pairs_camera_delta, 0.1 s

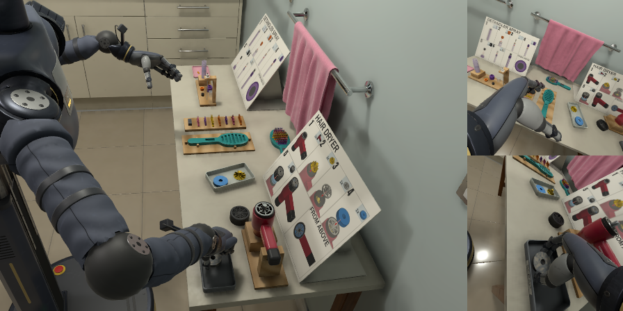R -54 274 1068, -6 77 63, 44 -55 71, 41, tips 16 17 124, 24 73 125, 6 72 125, -10 42 56, -22 42 51. L -232 -252 1324, 51 86 -8, -74 39 -55, 96, tips 15 12 123, 21 -106 124, 4 -106 125, -13 -107 122, -28 -104 102. Base. Camera 909, 6 -77 -63

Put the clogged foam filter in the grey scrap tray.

R: position x=+0 y=+0 z=+0 grip=-15 thumb thumb_x=+0 thumb_y=+16 thumb_z=-2 index index_x=-2 index_y=-10 index_z=-2 middle middle_x=+0 middle_y=-6 middle_z=-2 ring ring_x=+0 ring_y=+1 ring_z=-1 little little_x=+1 little_y=-1 little_z=+1 | L: position x=+0 y=+0 z=+0 | base forward=+0 left=+0 turn_left=+0.0
